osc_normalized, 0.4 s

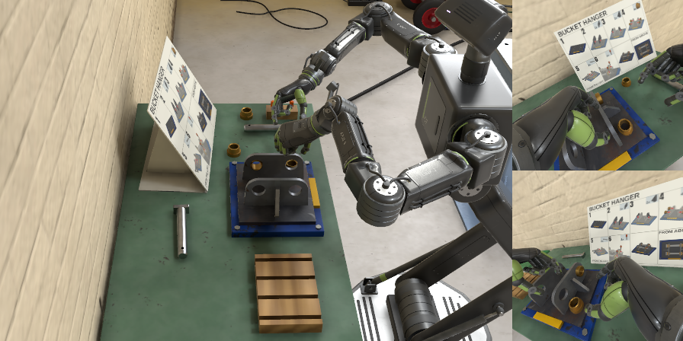R 467 -131 987, 3 81 -59, 100 1 6, 38, tips 14 11 124, 15 84 126, 6 43 74, -10 42 64, -21 38 59. L 469 13 993, 0 -31 -95, -99 11 -3, 32, tips 15 -14 124, 15 -79 126, 6 -43 74, -10 -40 66, -21 -39 59. Base. Camera 646 1501 2072, -4 -79 -61, -100 3 3

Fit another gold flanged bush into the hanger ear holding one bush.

[0.010, -0.125, 0.079, 0.060, 0.068, 0.011, 0.22, 0.006, 0.007, 0.001, 0.000, -0.009, -0.001, 0.000, 0.000, 0.000, 0.001, -0.006, 0.007, 0.002, 0.005, 0.010, -0.038, -0.129, 0.004, 0.350, -0.104, -0.216, 0.33, 0.000, 0.000, 0.000, 0.000, 0.000, 0.000, 0.000, 0.000, 0.000, 0.000, 0.000, 0.000, 0.000, 0.000, 0.000, 0.000, 0.000, 0.000]
